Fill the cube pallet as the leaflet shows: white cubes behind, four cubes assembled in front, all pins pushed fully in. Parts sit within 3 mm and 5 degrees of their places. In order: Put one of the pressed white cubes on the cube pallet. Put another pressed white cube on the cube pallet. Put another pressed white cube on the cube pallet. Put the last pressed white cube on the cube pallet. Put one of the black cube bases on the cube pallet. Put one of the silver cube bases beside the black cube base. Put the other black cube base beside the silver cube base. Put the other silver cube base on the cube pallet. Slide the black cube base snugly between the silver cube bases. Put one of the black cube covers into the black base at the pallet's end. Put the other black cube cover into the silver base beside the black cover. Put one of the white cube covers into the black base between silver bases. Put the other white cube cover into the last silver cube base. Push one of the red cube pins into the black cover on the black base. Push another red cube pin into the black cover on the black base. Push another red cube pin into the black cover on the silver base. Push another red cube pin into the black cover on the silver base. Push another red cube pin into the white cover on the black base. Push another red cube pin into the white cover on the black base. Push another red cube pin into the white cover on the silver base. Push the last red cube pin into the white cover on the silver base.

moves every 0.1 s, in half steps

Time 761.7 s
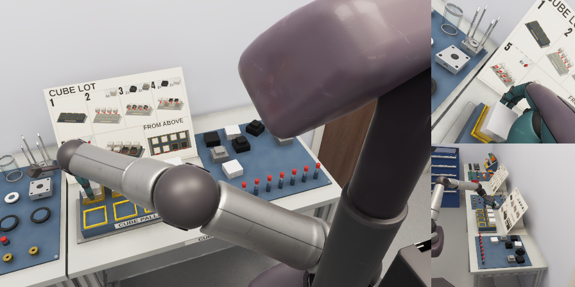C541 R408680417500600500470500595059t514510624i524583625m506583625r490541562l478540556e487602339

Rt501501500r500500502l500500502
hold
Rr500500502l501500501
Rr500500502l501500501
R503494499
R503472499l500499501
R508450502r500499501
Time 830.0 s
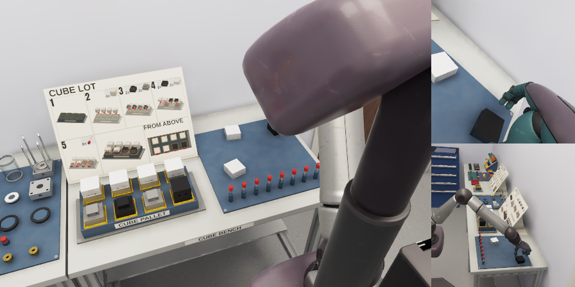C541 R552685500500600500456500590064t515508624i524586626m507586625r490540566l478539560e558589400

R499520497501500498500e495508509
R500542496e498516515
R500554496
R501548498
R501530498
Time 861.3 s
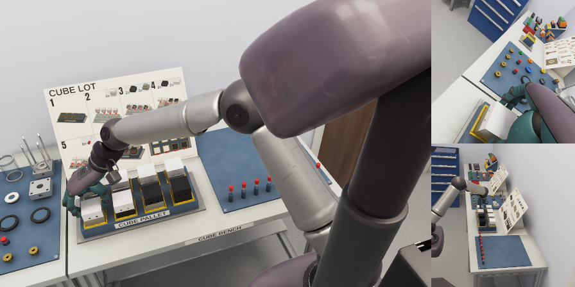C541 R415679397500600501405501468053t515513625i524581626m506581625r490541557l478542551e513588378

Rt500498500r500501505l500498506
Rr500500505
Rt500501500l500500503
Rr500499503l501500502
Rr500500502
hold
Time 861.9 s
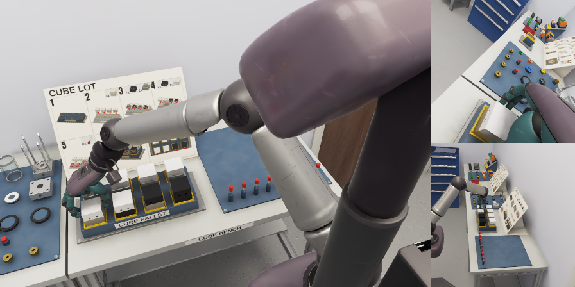C541 R415679397500600501405501468059t515510625i524584626m506584625r490540566l479539559e513588378

Rl500500501
R503494499
R504474500e501490487
R508454502
R525442510502498501500t501505500i500498500m500497500r500500499l500500499
R544446523502494501500t500504500i500497500r500500501l501500500
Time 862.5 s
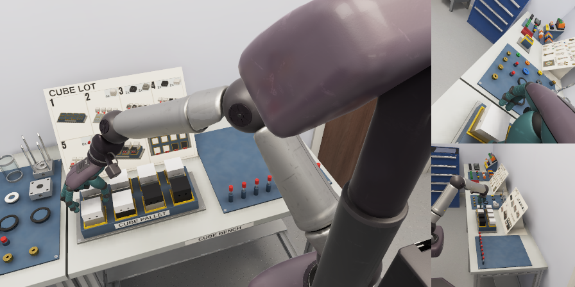C541 R416673397500600501405500468057t515511625i524583626m506583625r490540566l478539559e515585376

R570466538500492500500t500504500r500499500
R589484549498488499500t500503500i500496500m500496500
R607496559498486499500t500503500i500498500m500498500r500500499
R617500565500486500500t500503500i500496500m500495500r500501500
R623500567500484500500t500503500i500498500m500498500
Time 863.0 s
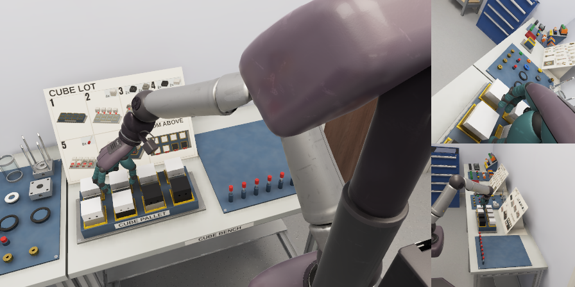C541 R436669409500600501408500460047t515516625i524579626m506578625r490540566l479539559e528580380

R625500568500484500500t500508499i500495499m500496499r500500498l500500498
R622500568498484499500t500501500i500499500m500499500r500499500l500499500
R624500569498484499500t500504499i500497499m500496499r500500499l500500499e546498520
R624500569498484499500t500502500i500496500m500496500r500500501l500500501
R624500569500484500500t500504500m500496500
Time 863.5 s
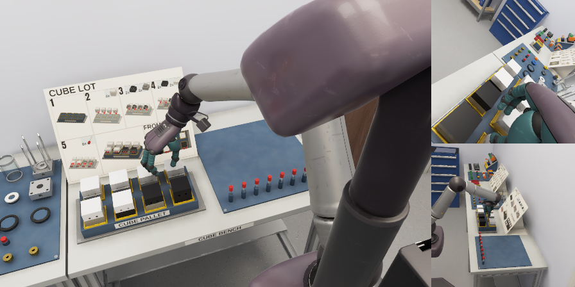C541 R464669425500600501414500449036t515522624i524573625m506573625r490540565l479539559e541579385

R622500568500484500500i500497501m500496501
R617502565498486499500t500503500i500496500m500496500
R600506555498488499500t500503500i500496500m500496500
R579514543498490499500i500499500m500499500
R554528527t500507499i500497500m500497499r500501498l500500499
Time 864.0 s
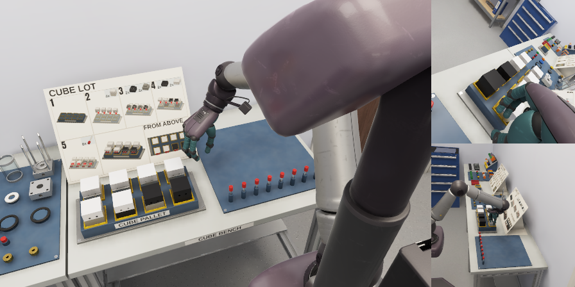C541 R488670439499600500420499440026t515526624i524568625m506567625r490540566l479539559e550581391

R530538515501496498500t500501500i500499500m500499500r500501500l501500500
R513530505t500505499i500496499m500496499r500500499l500500499
Rt500498501i500499500m500500501r500500501l500500501
hold
hold
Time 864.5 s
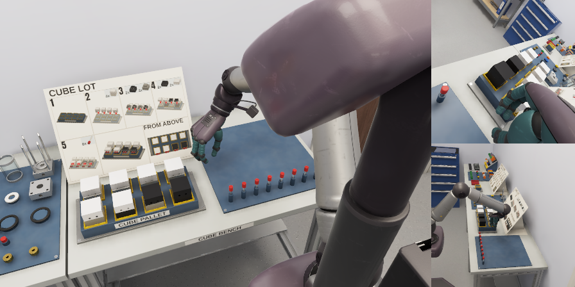C541 R492676441500600500421500438023t515528625i524566625m506566626r490541566l479539560e551583393

hold
B499500500
B491497500
B477493500
B463489500
B454486500
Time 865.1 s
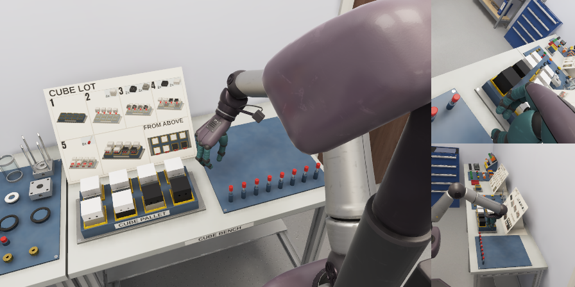C541 R497676433500600500421500438023t515528625i524566625m506566626r490541566l479539560e556583385

B453485500
B459488500
B472492500
B488496500
hold
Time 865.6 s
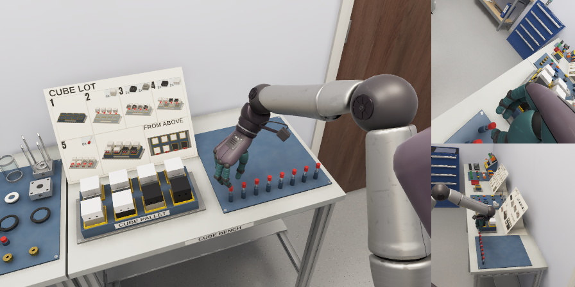C541 R508675417500600501421500438023t515528625i524566625m506566626r490541566l479539560e567583370

hold
hold
hold
hold
hold
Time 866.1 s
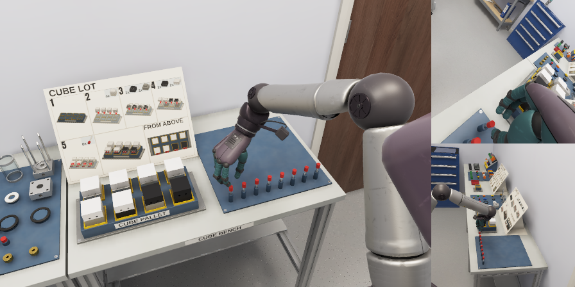C541 R508676418500600500421500438023t515528625i524566625m506566626r490541566l479539560e567583370

hold
R501516498
R501534498500502500500
R501542498
R501538498
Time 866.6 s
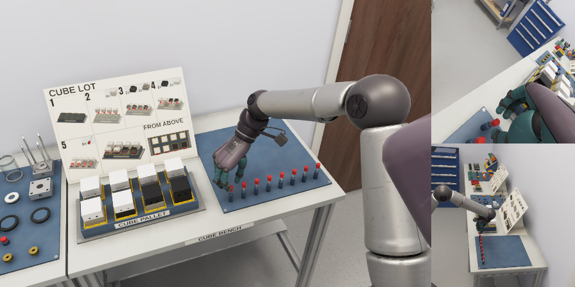C541 R508680418500600500421500439023t515528625i524566625m506566626r490541566l479539560e566585372

R504524498
hold
R503502499
Rt500506500i500495500m500494500
hold
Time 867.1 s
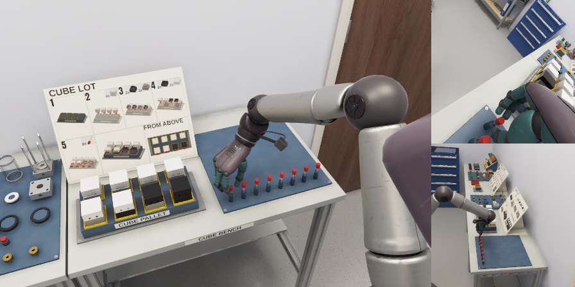C541 R508684418500600500421500439021t515529625i524565625m506564626r490541566l479539560e566586373

R501498498t500506500i500495500m500494500
Rt500505500i500495500m500494500
Rt500505500i500495500m500494500
Rt500505500i500495500m500494500
Rt500501499i500495500m500499499
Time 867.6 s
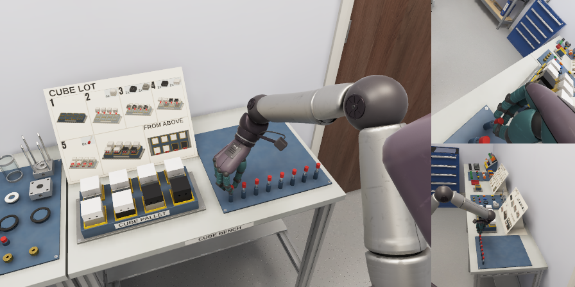C541 R508684417500600500421500439005t515536625i524557626m506555627r490541566l479539560e566586373

Rt500506498i499498499m500497498
Rt501512496i499496498m500495497r500500497l500500498
Rt501514495i499496498m500493497l501500497
Rt501511496m500495497r500500497
Rr500500497l501501497
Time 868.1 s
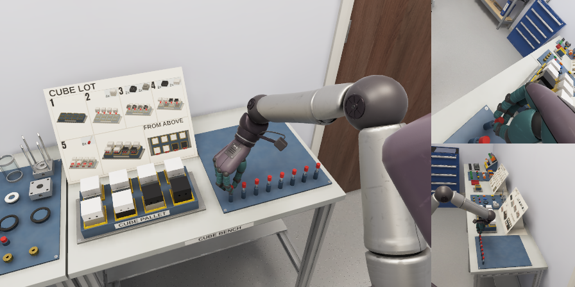C541 R508684417500600500421500439003t516538624i524557626m506555625r490540562l479539557e566586373

Rt500509497r500500497
Rr500500497l500500498
Rr500500497l500500498
hold
R503494499r500501498l500501498
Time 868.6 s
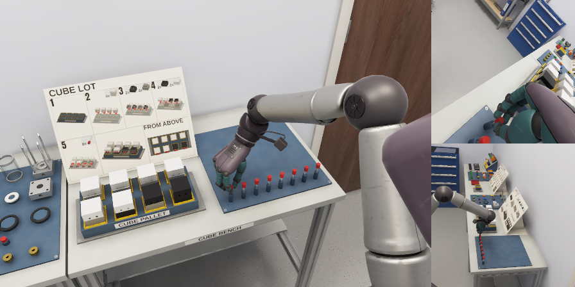C541 R508684417500600500421500439003t516538624i524557626m506555625r491540558l479540553e566586373

R503474499
R501450498
R500430496t501509497r499501499l500501499
R497428489501500498500
R490448478515498490500
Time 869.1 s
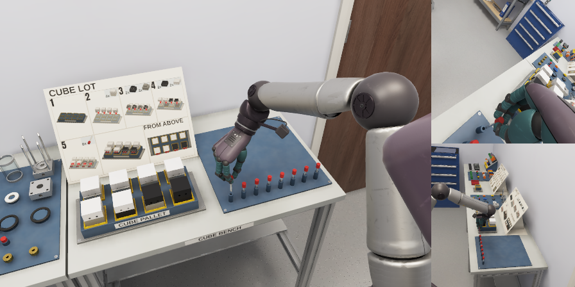C541 R507672417501600501421501439003t516538624i524557626m506555625r490542557l478542552e567582369

R482474467532496481500r500501499
R477496456544494472500
R478506455550492469500
R478512455551490467500t501511497i498494498m500494498l500500499
R478514455550486469500t501512496i498493497
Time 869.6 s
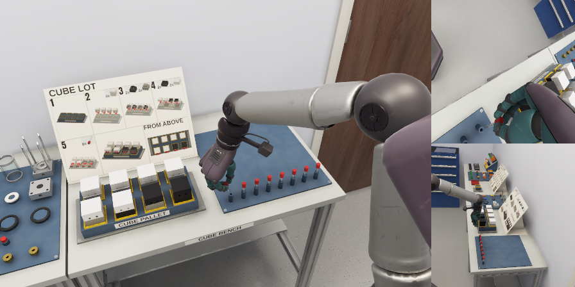C541 R503672409521591536429540442003t516538624i524557626m507555625r490543556l478542551e561573352

R476516454550482469500t501514495m499493497
R476518454549480471500
R474518453548476472500
R475520455547472474500
R474520457546466476500
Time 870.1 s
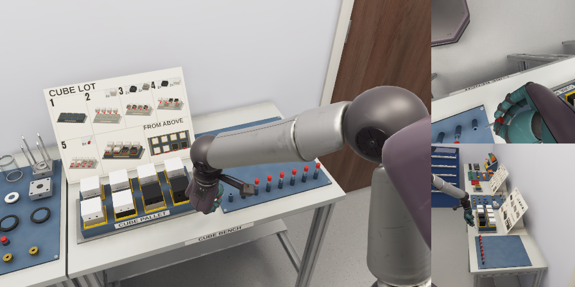C541 R497675400529564571452574453002t516538624i524557625m506555625r490543556l478542551e553570339

R474522457544464479500
R475522460544460484500
R475522463543458490500
R474522464542454495500t500508498i499494498m500495498
R475522467542454499500
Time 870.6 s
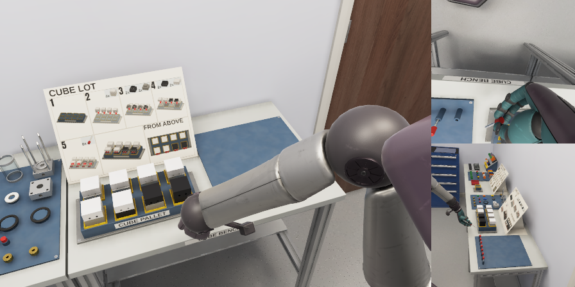C541 R490680393507533594472591470003t516538624i524556625m506555625r490543556l478542551e545570330

R476522470540454502500t500509497e455512442
R477522473538456506500t500512496i498494498e451516441
R479520476537458508500t501514495i498493497m500494497
R478520478536460509500
R482514483527470509500
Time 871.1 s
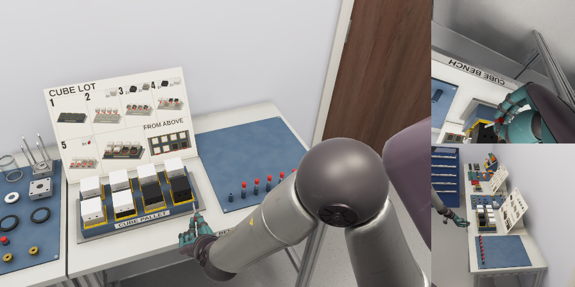C541 R484684388475504597475596490002t516538624i523556625m506555626r490543556l478542551e535574319

Rt500511496i499493498
hold
hold
hold
R498492511499498502500
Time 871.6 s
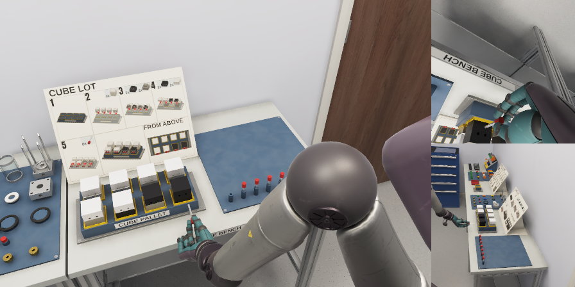C541 R482684387471500596474596492002t516538624i524556625m506555625r490543556l478542551e532576320

R497486521497496501500
R496484530
R497486529498496499500
R498492524
R496496519
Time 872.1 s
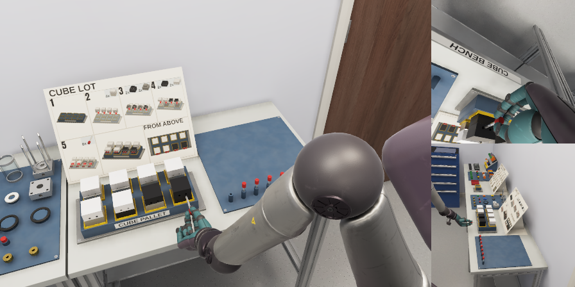C541 R481682392468501595474596490002t516538624i524556625m506555625r490543556l478542551e534574322

R496498514
R497498512
R499498513
R500498512
R499498509
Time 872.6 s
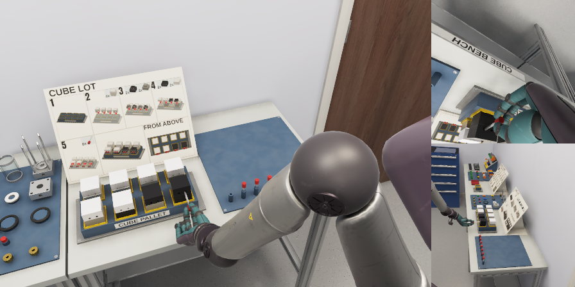C541 R480681396468501595474596490002t516538624i524556625m506555625r490543556l478542551e534575323

hold
hold
hold
R506500490
R509500477
